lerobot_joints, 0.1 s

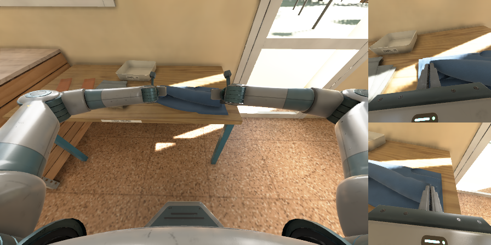R joints 83 43 -93 118 -154 75 -95, 733 -190 95, 82 1 -57, 1 -100 0, 4. L joints 80 35 -95 101 16 -66 88, 824 163 69, 88 1 -47, 1 -100 1, 5. Torso joints 505. Base. Head 0 49. Camera 134 0 527, 66 0 -75, 0 -100 0
{"right_j1.pos": 83.1, "right_j2.pos": 43.2, "right_j3.pos": -93.4, "right_j4.pos": 118.2, "right_j5.pos": -153.5, "right_j6.pos": 74.8, "right_j7.pos": -94.8, "right_grip.pos": 3, "left_j1.pos": 80.0, "left_j2.pos": 34.6, "left_j3.pos": -95.2, "left_j4.pos": 100.8, "left_j5.pos": 16.1, "left_j6.pos": -66.3, "left_j7.pos": 88.3, "left_grip.pos": 4, "t1.pos": 504.8, "forward.pos": 0.0, "left.pos": 0.0, "turn_left.pos": 0.0, "pan.pos": 0.1, "tilt.pos": 48.8}

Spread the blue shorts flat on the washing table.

{"right_j1.pos": 86.9, "right_j2.pos": 41.9, "right_j3.pos": -91.7, "right_j4.pos": 113.5, "right_j5.pos": -148.5, "right_j6.pos": 72.9, "right_j7.pos": -98.7, "right_grip.pos": 0, "left_j1.pos": 81.9, "left_j2.pos": 33.8, "left_j3.pos": -94.5, "left_j4.pos": 98.2, "left_j5.pos": 18.9, "left_j6.pos": -64.9, "left_j7.pos": 86.1, "left_grip.pos": 0, "t1.pos": 504.8, "forward.pos": 0.2, "left.pos": 0.0, "turn_left.pos": 0.0, "pan.pos": 0.1, "tilt.pos": 48.8}
